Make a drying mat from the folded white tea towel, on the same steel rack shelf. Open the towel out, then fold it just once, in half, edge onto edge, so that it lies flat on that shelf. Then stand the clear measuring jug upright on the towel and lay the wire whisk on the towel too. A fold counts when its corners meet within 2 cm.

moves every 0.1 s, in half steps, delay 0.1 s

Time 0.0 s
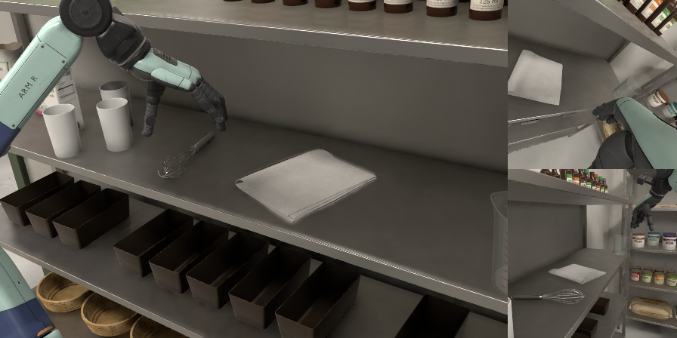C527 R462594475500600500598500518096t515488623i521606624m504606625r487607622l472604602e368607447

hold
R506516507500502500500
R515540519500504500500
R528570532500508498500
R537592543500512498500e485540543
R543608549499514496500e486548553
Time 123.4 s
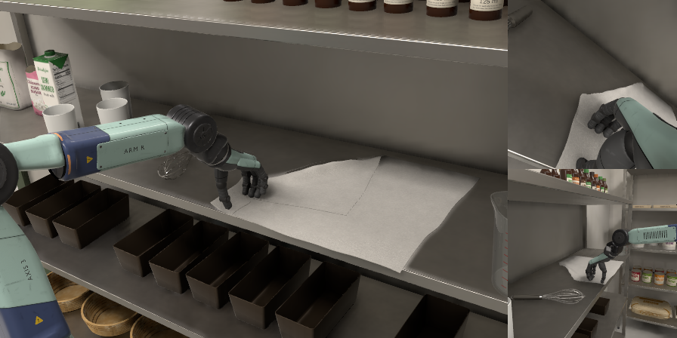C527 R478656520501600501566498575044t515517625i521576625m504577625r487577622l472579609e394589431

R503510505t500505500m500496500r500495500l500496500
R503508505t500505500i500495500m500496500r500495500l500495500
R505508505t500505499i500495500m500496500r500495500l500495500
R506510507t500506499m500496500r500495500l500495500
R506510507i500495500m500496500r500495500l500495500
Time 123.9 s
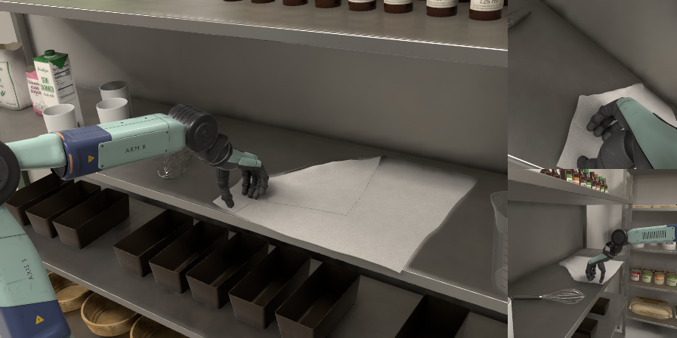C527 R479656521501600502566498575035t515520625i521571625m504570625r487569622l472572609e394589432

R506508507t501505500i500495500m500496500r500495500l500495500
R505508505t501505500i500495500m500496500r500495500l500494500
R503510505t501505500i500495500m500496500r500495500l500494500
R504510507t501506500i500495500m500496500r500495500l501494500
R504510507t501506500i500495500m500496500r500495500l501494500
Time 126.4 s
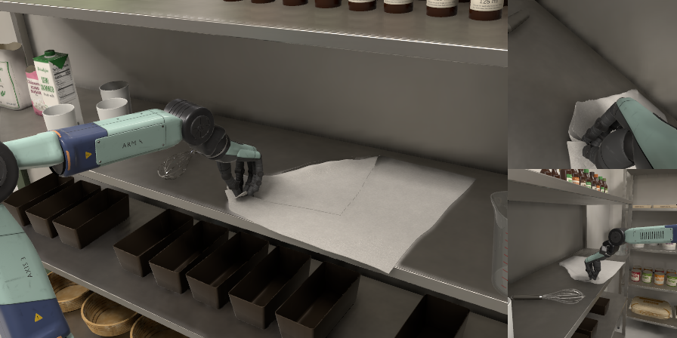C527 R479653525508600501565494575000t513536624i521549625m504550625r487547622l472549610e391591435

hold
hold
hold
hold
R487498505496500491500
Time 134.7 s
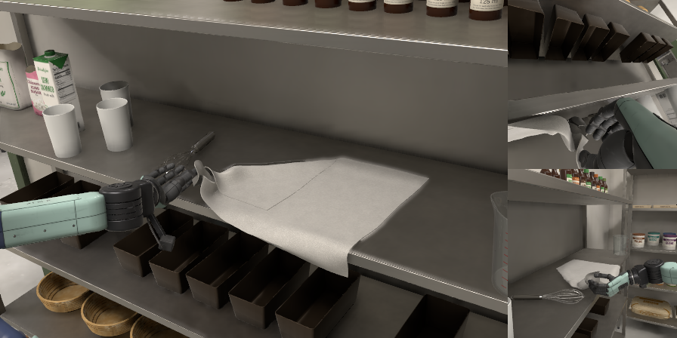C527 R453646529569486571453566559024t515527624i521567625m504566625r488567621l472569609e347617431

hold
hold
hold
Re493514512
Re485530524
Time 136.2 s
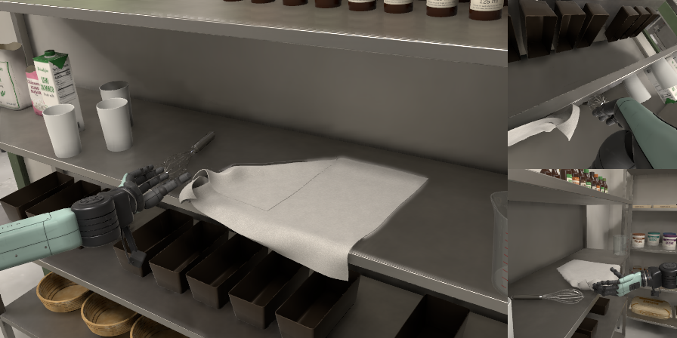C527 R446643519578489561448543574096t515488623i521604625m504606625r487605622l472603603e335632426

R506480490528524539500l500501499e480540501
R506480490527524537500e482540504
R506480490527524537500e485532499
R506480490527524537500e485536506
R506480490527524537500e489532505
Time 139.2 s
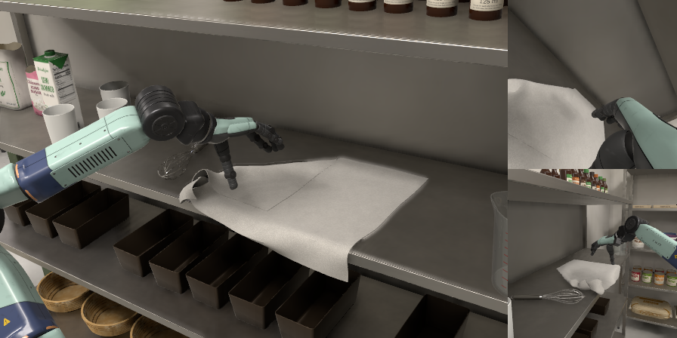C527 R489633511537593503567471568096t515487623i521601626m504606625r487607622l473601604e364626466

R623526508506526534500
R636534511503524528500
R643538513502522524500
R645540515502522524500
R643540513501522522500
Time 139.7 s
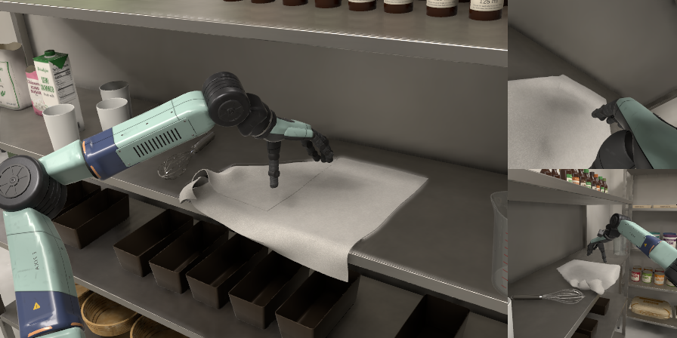C527 R512638513516599502582485555096t515487623i521601626m504606625r487607622l473601604e391621476

R639540514499520523500
R622536510500518518500
R601532509500514516500
R567522505500510510500
R538512503
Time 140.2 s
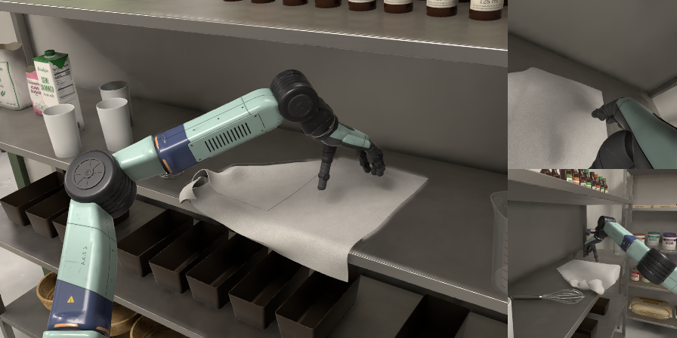C527 R536645515502600500590498544096t515487623i521601626m504606625r487607622l473601604e420624483

hold
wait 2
R500500500
hold
R498492500504500493500e481492496
R496480499510500481500
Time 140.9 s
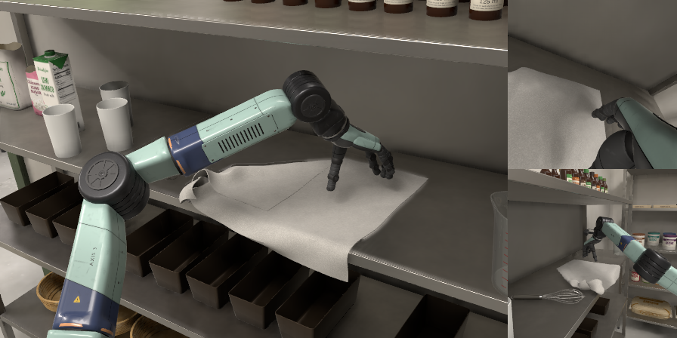C527 R539646515501600500590499543096t515487623i521601626m504606625r487607622l473601604e426625483

R492468500515500470500
R490460500517500461500
R487456499520500456500
R487452497522500454500
R487452499522500454500
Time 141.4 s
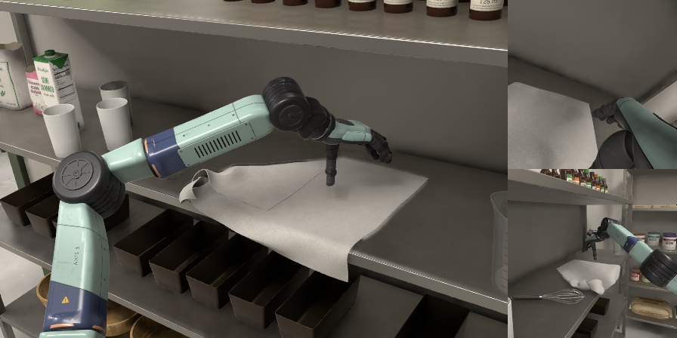C527 R539640516523597511587475542096t515487623i521601626m504606625r487607622l473601604e415624483

R487452499522500454500
R487454499522500454500
R487454499522500454500
R489456498522500454500
R490458500522502456500
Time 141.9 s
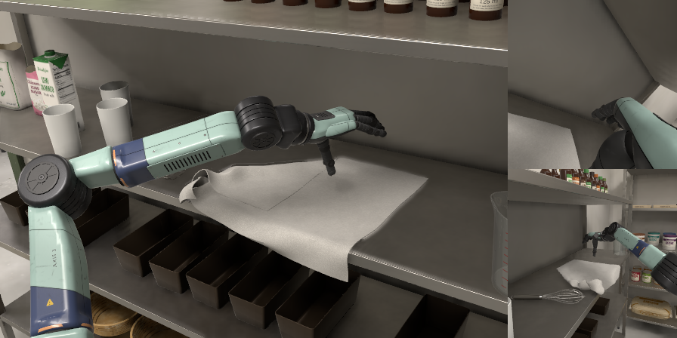C527 R537630516551582525574443536096t515487623i521601626m504606625r487607622l473601604e400623481

R491466498519502460500
R493472497515502468500
R497482497511502477500
hold
R500496500
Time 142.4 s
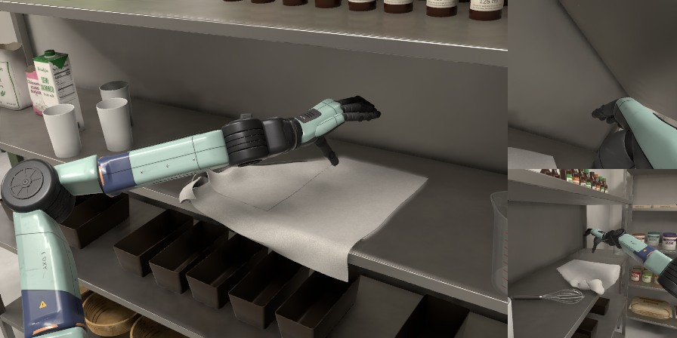C527 R537623516569565532559424528096t515487623i521601626m504606625r487607622l473601604e393625480

hold
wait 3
R500496502500500498500e499494496
R502488501501500496500e499494496
R504478501502502491500e499494496
R506466499503506487500e500498498
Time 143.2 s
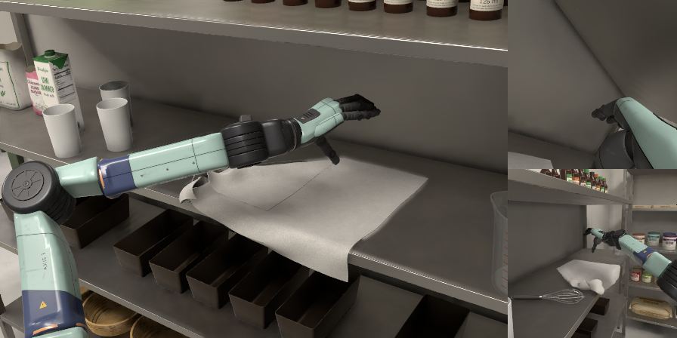C527 R537622516570563533557423527096t515487623i521601626m504606625r487607622l473601604e392626481

R507456496506508482500e500498498
R511448493507512478500e500500500
R512444489509516475500e500500500
R512442483509520475500e500502500
R512444474509524479500e500502500
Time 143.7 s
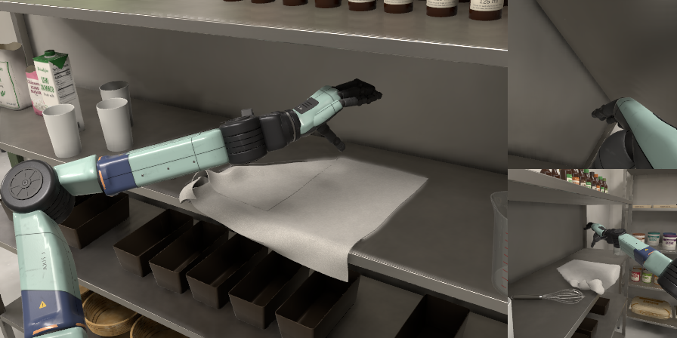C527 R539613515579553531549415521096t515487623i521601626m504606625r487607622l473601604e392625480

R513450468508528484500e500502502
R512460462508532490500e500502502
R511474458507534496500e500502502
R507492461505534505500e500502500
R504510466504532516500e500500500
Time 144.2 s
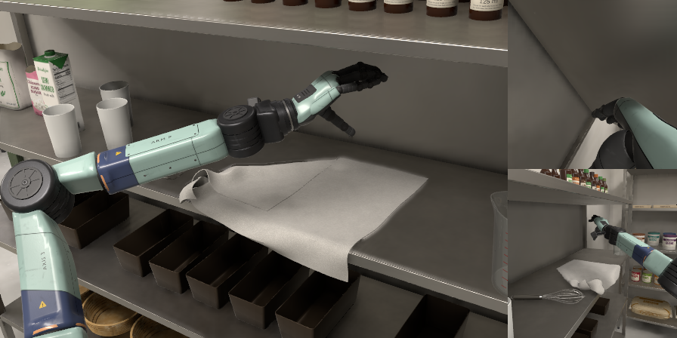C527 R542604509588543518543410507096t515487623i521601626m504606625r487607622l473601604e392625480

R500530473502528526500e500500500
R495548487500522535500e500500500
R488560501498514542500e500500500
R482570519494504545500e500498498
R473572533493494547500e500498498
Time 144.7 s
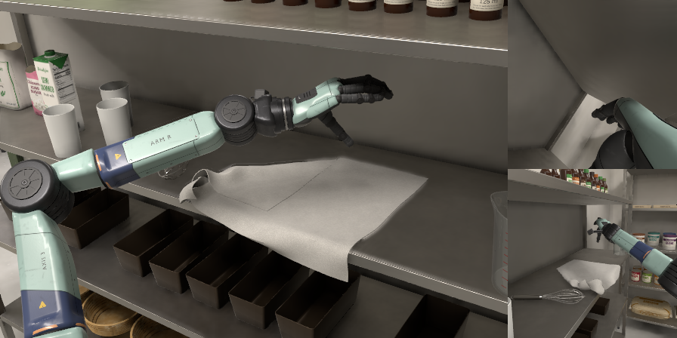C527 R541609503582557503557418497096t515487623i521601626m504606625r487607622l473601604e392625480

R466574547493486547500e500496498
R460568557493478547500e500496498
R456562564492472543500e501496498
R452554567493468539500e501496498
R450544567493466532500e500496498
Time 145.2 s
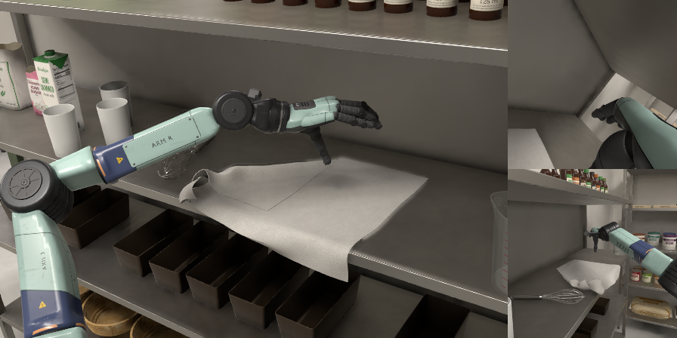C527 R534624512561579505579439506096t515487623i521601626m504606625r487607622l473601604e392625480

R453536561494466528500e500496498
R457526553495468522500e501496498
R465518543498474517500e501496498
R473512533499480513500e501496498
R484508520
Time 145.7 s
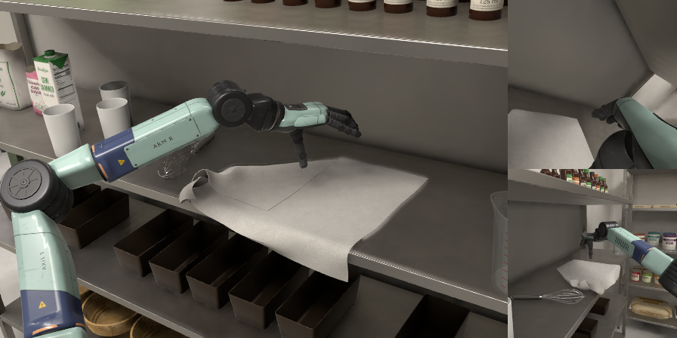C527 R525631524543589513585455527096t515487623i521601626m504606625r487607622l473601604e392625480

R492504510
R497502505
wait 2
R500500500
hold
R501504506499500502500
R504514526495502512500
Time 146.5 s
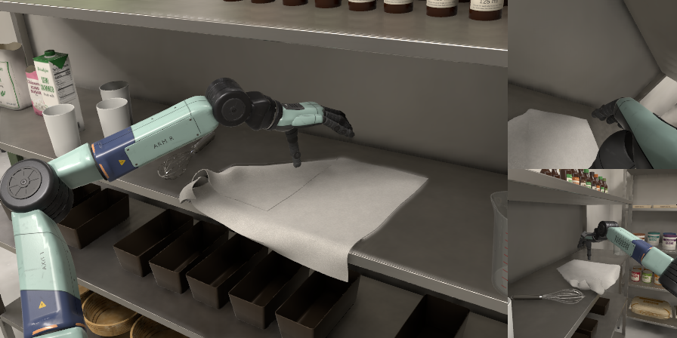C527 R522632526540591515585458531096t515487623i521601626m504606625r487607622l473601604e392625480

R506528550491504523500
R509540574489506533500
R511548588487508540500
R510552594486510544500
R509552590485510543500
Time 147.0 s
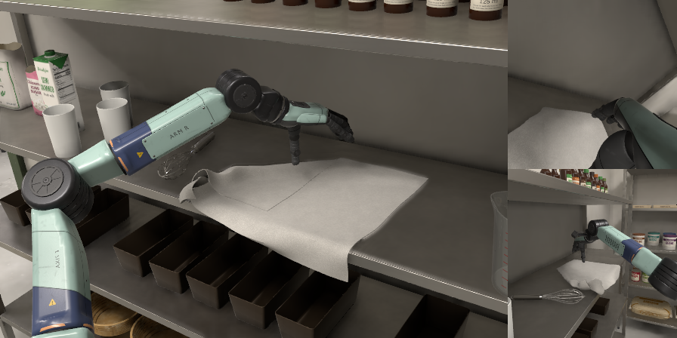C527 R523638536526596509591472530096t515487623i521601626m504606625r487607622l473601604e402627484

R508546576488508538500
R508536558492506529500
R504524536
R502512518498502509500
hold
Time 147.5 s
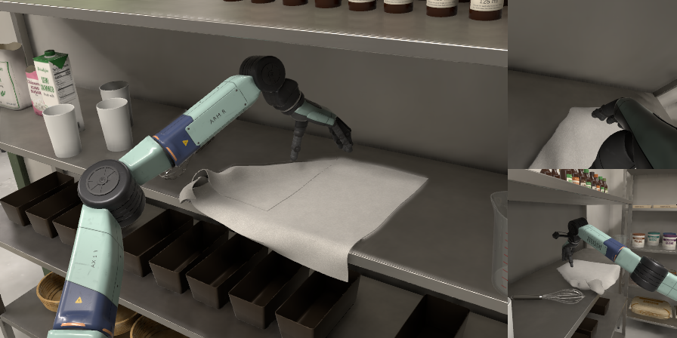C527 R524646550503600500596497527096t515487623i521601626m504606625r487607622l473601604e424632487

hold
hold
hold
R500520500
R500538500
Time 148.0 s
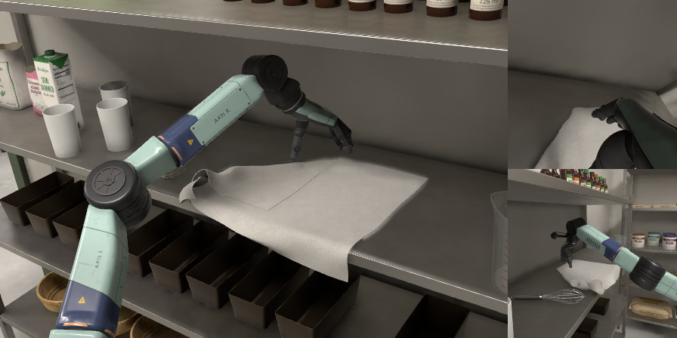C527 R524647551502600500596498526096t515487623i521601626m504606625r487607622l473601604e426632487

R500550502500500502500
R500548502
R500534500
hold
hold
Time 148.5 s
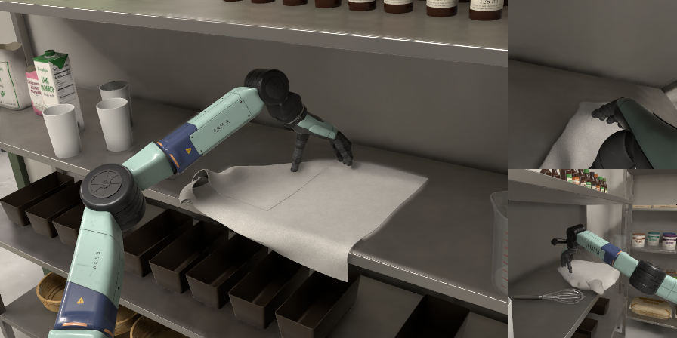C527 R524655551501600500596499526096t515487623i521601626m504606625r487607622l473601604e423634489

hold
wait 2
R500506500
R500512500
R500518502
R500518502
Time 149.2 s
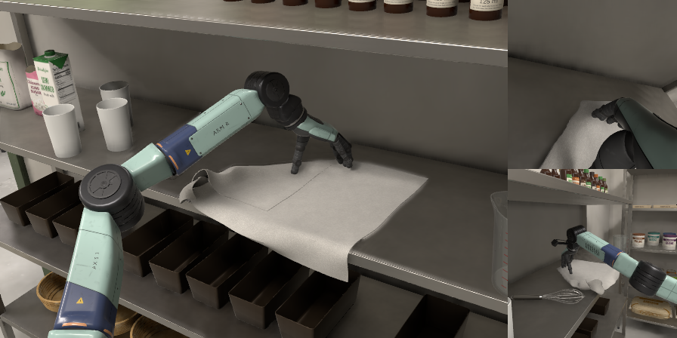C527 R524656551501600500596499526096t515487623i521601626m504606625r487607622l473601604e422635489

R500518502i500505498
R500518500500500500500i500506498
Ri500507498
Rt501502501
Ri500502499
